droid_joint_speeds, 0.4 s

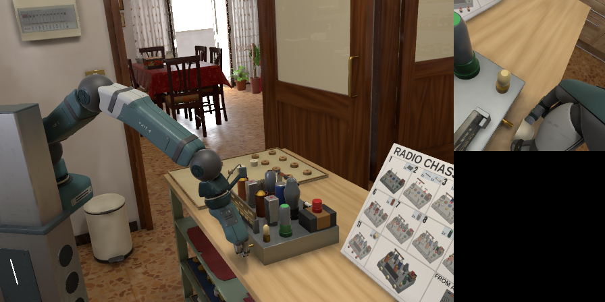R joints 105 50 73 40 46, -81 -643 854, 46 4 -88, -74 -52 -42, 13, tips 15 28 124, 15 66 125, 7 44 63. Torso joints 575. Base. Camera -973 -884 1422, 91 26 -32, 25 -97 -8

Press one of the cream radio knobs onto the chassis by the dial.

[-0.01, -0.01, 0.04, -0.10, -0.01, 1.00, 0.000, 0.000, 0.000, 0.000, 0.000, 0.000, 0.000, 0.000, 0.000, 0.000, 0.000, 0.000, 0.000]
